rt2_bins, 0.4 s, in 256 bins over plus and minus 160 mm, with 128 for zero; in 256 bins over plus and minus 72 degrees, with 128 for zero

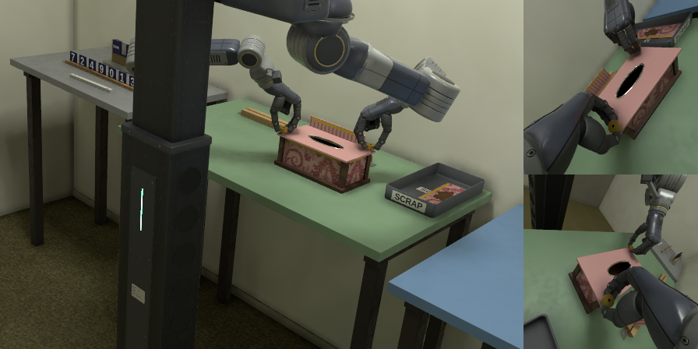R 510 -106 111, 0 -1 -100, -52 85 0, 18, tips 15 30 124, 24 63 125, 6 63 125, -10 42 56, -22 41 51. L 405 113 111, -1 0 -100, -93 37 1, 18, tips 16 -29 124, 24 -63 125, 6 -61 125, -10 -42 56, -22 -41 51. Base. Camera -1059 -1070 764, 70 60 -39, 68 -73 10

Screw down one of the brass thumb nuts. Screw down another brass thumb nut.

0 128 128 128 128 128 61 246 128 128 128 128 128 128 128 128 128 128 128 128 128 128 128 128 128 128 128 128 61 245 128 128 128 128 128 128 128 128 128 128 128 128 128 128 128 128 128 128
